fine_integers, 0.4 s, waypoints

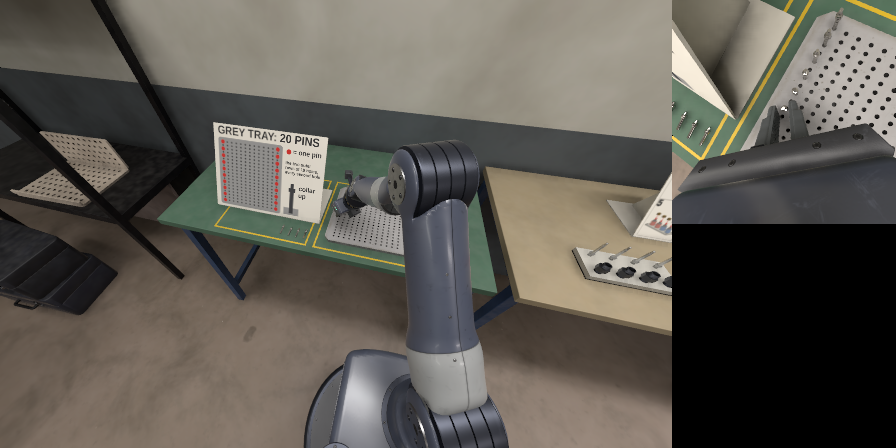R 595 301 36, 36 38 -85, 72 -70 0, 16. Base. Camera 16 173 665, 62 16 -77, 25 -97 0
59524,30075,3631,-26105,-11065,-7362,1633,0,0,0

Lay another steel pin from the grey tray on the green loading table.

59530,30062,3579,-26046,-11009,-7350,916,4,-21,3
